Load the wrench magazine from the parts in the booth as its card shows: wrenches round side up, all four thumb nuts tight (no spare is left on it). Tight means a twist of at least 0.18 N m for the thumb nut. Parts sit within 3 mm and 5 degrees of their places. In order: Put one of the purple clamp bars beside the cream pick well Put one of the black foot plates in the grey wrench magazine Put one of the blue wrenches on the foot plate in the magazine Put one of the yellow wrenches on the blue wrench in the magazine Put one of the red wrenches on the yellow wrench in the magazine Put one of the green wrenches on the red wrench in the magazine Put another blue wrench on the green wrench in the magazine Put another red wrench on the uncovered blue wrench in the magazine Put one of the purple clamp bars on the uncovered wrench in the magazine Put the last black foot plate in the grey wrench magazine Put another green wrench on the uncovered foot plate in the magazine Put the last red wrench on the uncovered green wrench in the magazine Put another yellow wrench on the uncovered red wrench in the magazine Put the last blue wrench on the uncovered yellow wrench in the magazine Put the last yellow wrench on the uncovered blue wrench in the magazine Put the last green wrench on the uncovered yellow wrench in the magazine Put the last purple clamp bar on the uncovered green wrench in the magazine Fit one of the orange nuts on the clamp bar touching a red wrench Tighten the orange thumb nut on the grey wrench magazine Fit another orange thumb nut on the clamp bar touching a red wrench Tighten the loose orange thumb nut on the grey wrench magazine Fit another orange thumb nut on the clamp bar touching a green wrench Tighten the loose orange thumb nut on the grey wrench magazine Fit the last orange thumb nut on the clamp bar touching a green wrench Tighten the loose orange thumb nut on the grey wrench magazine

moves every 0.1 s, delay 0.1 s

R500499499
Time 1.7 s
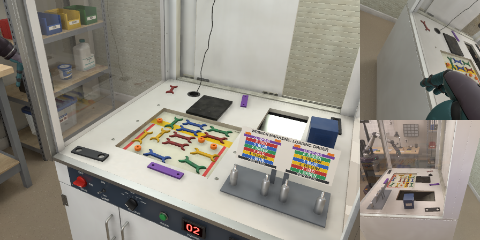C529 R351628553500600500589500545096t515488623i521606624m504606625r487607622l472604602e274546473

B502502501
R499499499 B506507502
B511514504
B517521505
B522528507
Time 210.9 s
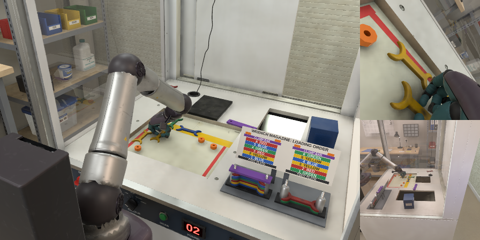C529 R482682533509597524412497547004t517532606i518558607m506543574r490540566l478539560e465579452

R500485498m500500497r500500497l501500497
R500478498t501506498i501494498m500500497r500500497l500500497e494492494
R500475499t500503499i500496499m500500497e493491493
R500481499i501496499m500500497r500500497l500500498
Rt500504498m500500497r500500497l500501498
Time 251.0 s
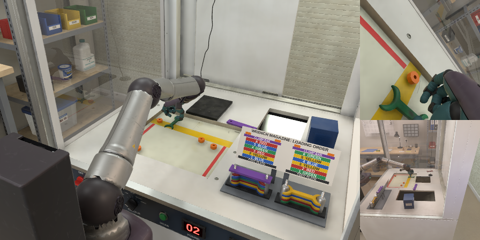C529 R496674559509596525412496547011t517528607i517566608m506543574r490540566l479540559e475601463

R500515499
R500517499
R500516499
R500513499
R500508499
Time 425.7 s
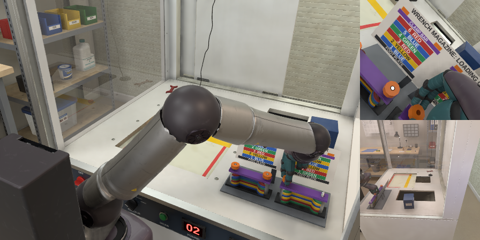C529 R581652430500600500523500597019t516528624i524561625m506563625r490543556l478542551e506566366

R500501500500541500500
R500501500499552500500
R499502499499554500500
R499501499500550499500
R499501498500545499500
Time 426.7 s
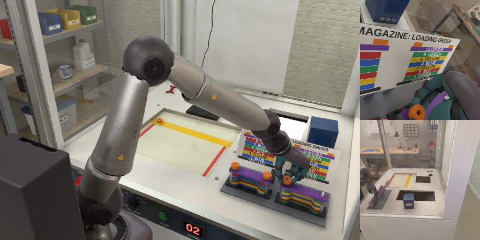C529 R582653430499600501599500517019t515528624i524561625m506563625r490543556l478542551e485553398

R499501498499548500500
R499501498499556500500
R499501498499561499500e505525555
R498501498498563500500
R498502498498563500500
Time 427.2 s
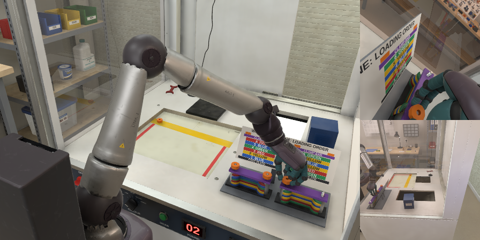C529 R582653429500600501585501447019t515529624i524561625m506563625r490543556l478542551e482558420

R498502499499563500500
R498502499499563500500
R498502499500564501500
R498502499500564501500
R498502500500560501500
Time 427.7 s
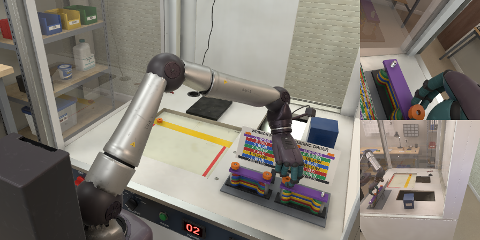C529 R582653429501600500507500400019t515529624i524561625m506563625r490543556l478542551e494575436

R498501500500542501500
hold
R498501500
hold
hold
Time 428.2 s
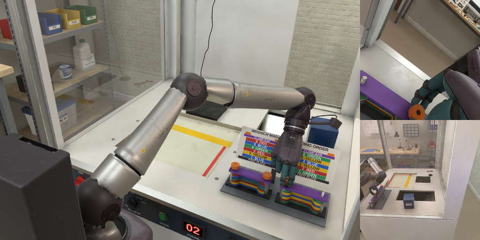C529 R582653429500600499453500412019t515529624i524561625m506563625r490543556l478542551e507586436

Rt501512496i499495498m500493497
R498500500501495500500t500504499i499498499m500498499
R498500500501475500500t500499500i500501500m500501500
R498499500500454500500t500497500i500503500m500503500e464467501
R498499501500438500500t500495500i500505500m500505500
R498499501500432500500t499495500i500507500m500506500r500498503l501498502
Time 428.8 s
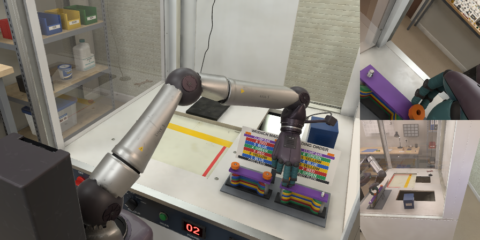C529 R582653429500600500475501403023t516526624i524563625m506565625r490543556l478542551e502581437

R499499500499429500500t500498500m500504500r500497504l501497503
R499499500499429500500r500498507l500498505
R498499500500429499500t500501500
R498499500500431499500r500499503l500500503
R498499500500437499500r500500502
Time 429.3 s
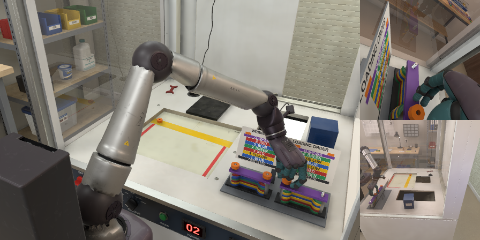C529 R582653429499600500570501429033t515523624i524570625m506570625r490540563l478539556e484562426

R498500500500443499500r500500502l501500502
R499499500501449499500r500500502
R499498499501454499500l500500502
R500497499501458499500r500500501
R500497499501460499500l500500501e517500448
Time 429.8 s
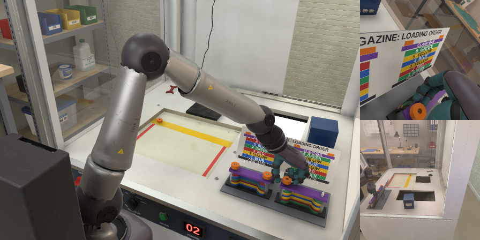C529 R581654430498600499599502511032t515523624i524570625m506570625r490540566l479539559e485553398

R500498499501460499500
R500498499501460499500
R500497499501459499500
R500497499502456500500
R500497500502448500500
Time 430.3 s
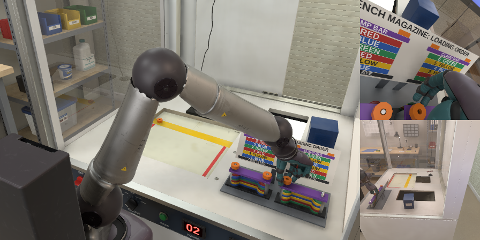C529 R581654429499600498580502560032t515523624i524570625m506570625r490540566l479539560e493555381

R500497500502439500500
R500498499502433500500
R499498499502430500500
R499499498501430500500i499499500
R499499499501435500500
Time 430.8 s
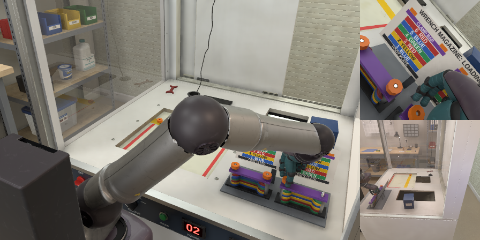C529 R581653430500600499493501600032t515523624i524570625m506570625r490540566l479539560e516576363

R499500499500455501500
hold
R498499498500492501500
hold
R499499499
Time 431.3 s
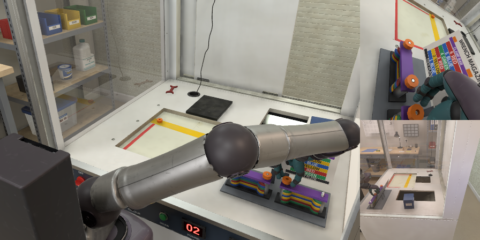C529 R581653429500600500446500584032t515523624i523569625m506570625r490540566l479539560e524585367

Rt500501500m500499500
R499499500500501500500t500504500i500496500m500496500
R499499500500502500500t500504500
R499499500500503500500t500504500i500496500m500496500
R499499499500503500500t500499500i500499500m500498500
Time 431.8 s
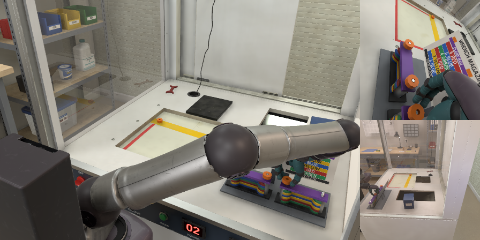C529 R581653429500600500447500585025t515526624i523566625m506567625r490540566l479539560e524585367

R499499500500517499500t501510498i500496499m500496499r500500499l500500499
R499499500500538499500t502525492i499489497m500490496r500500497l501500497
R498499500500556500500t504538483i498481493m499483492
R498499500500566500500t505538482i497481493r500500497l501501497
R498499501500569500500t506537483i497481493m499484493r500500497l501500497
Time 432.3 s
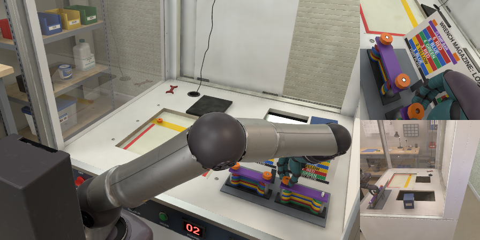C529 R582653429500600499491501600017t513530624i524563625m506562624r490540563l479539557e516577363

R498499501500570499500t507533486i497483494m500486494r500500497l500500498
R498499501501564499500t508529488i497486495m500488495r500500497l500500498
R499499501501555499500t509523492i497489497m500492497r500500497l500500498
R499499501500548499500t509518495i498492498m500494498l500501498
R499499501500543499500t508512497i499495498m500497499r500501498l500501498
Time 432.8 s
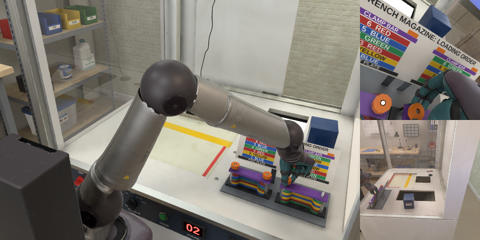C529 R582653429499600500575501566018t513530624i524563625m506562624r490540559l479539553e496557375

R498499502500541499500t505509498i499496499m500499500e474489553
R498499502500539499500t504508498l500501499e478494548
R499499502500539499500t504511497i499494498m500498499r499501499e482498546
R499499502499541499500t504517495i498490497m500494498
R499499502499545499500t504519495i498489497r500502499
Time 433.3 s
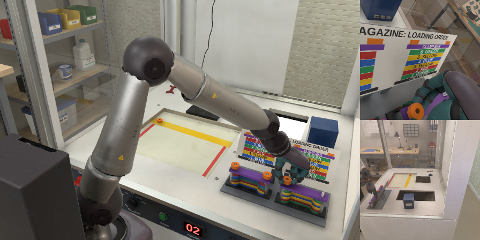C529 R582653429499600501599501511019t515529624i524564625m506563624r490541557l478541551e485553397

R500499502499549499500t505522493i498488496m500492497
R500499502499556499500t505521493e499519553
R501499501499562500500t505520493m500493497
R501499501499567500500t505519494i499489497m500494498r499501499l500501499
R501499501499569500500t505518494i499490497
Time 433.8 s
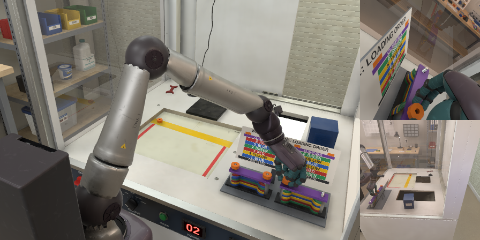C529 R581653429499600501577501436018t515529624i523563625m506562624r490543556l478541551e483558418

R500499501498570500500i499491497m500495498
R500499501499570500500t505517495m500496498
R500500501499570500500t505516495i499492497
R500500500500567501500
R500500500499548501500t505516495
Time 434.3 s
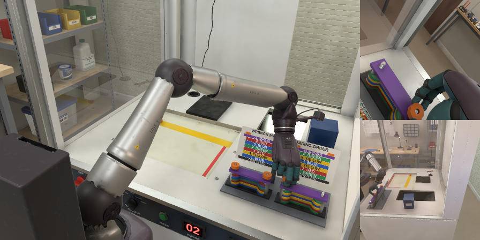C529 R581653429501600500483501401019t515529624i524564625m506562624r490543556l478542550e498577435

R500499499500526501500t505519494i498489497m500493497
R500499499t505520493
Rt505521493i498488496m500492497
hold
Rt505520493i498488496m500493497
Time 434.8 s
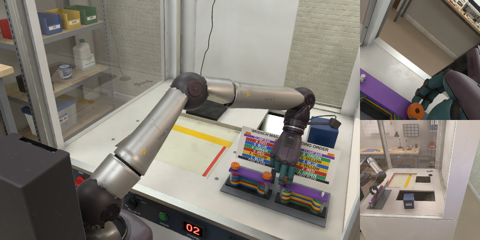C529 R581653429500600500453500412018t515530624i524564625m506562624r490543556l478542550e508585434

Rt503511497i499494498m500496498
R501499499500499500500t500501500i500499500m500499500
R501499499500488500500t500498500i500502500m500502500
R501499499500466500500t500497500i500504500m500504500e476477501
R500499500500446500500t501497500i500504500m500504500
R499499500499434500500
R498499500499430500500m500502500r500499501l500500501
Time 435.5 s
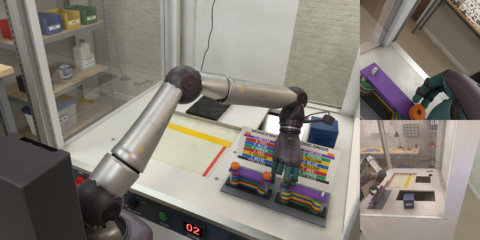C529 R582653429500600501482501402026t514526624i524568625m505566624r490543556l478542550e501579434

R498499500499429500500t500499500i500501500r500498504l500498503
R498499501500430500500t500499500
R498499501500430499500r500500502l501499502
R498499501500433499500r500500501l501500501
R498500500500439499500m501501500r500500502l501499502
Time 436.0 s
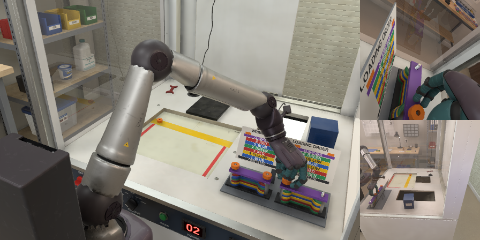C529 R582653429499600500582501443030t515524624i524569625m505568624r490542559l478540554e483558418

R499500500500446499500m501501501l501498503
R499499500501452499500r500500502l501498503
R500498499501456499500m500501500r500500502
R500497499501459499500r500500502l500500502
R501497499501460499500r500500502e519502448
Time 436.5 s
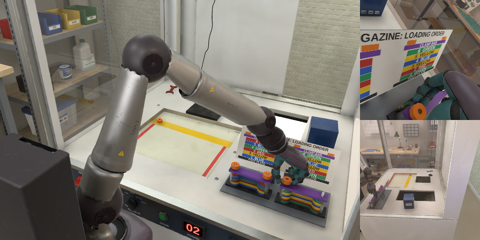C529 R581654430499600500599501510030t515524624i524569625m506569625r490541562l479538557e485553400

R500498499501460499500r500500502
R500498500501459499500l500500501
R500498500501459500500r500500501
R500498500501454500500r500499501l500501501
R500498500502444500500
